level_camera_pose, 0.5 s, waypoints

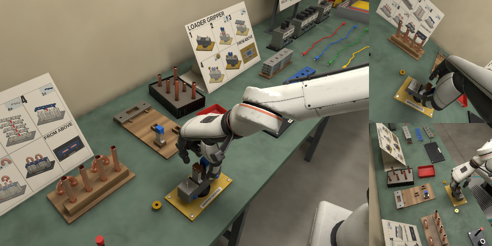R 41 596 507, 0 100 0, -73 0 69, 39, tips 22 24 177, 22 107 178, 9 62 105, -14 57 94, -30 55 84. Base. Camera 724, 1 66 75, 100 -1 0
R510649377500600500427500569039t500500500i500500500m500500500r500500500l500500500 B500500500

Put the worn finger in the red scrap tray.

R510649377500600500427500569026t499510500i499491500m500501500
